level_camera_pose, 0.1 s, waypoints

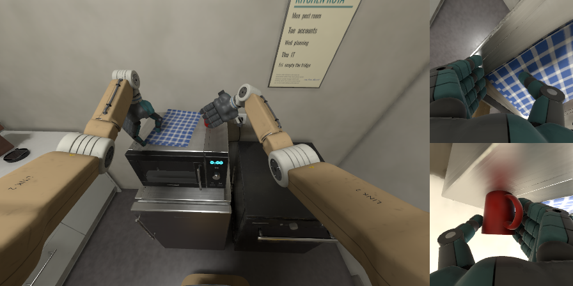R -14 431 698, -57 66 49, -65 0 -76, 69, tips 0 -54 180, 43 41 183, 14 41 183, -14 41 183, -43 41 183. L -339 470 586, 1 100 0, 69 -1 73, 79, tips 0 54 180, 43 -51 183, 14 -51 183, -14 -51 183, -43 -51 183. Head 2 42. Camera 794, 0 67 74, 100 0 0
R497608424443566549435500424069t500500500i500500500m500500500r500500500l500500500 L415617397501600500569499573079t500500500i500500500m500500500r500500500l500500500 E500500

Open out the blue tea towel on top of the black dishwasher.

R497609424443567548435499424054t500523496i500490498m500490498r500490498l500490498 L415620397501600501569499573080t500501500
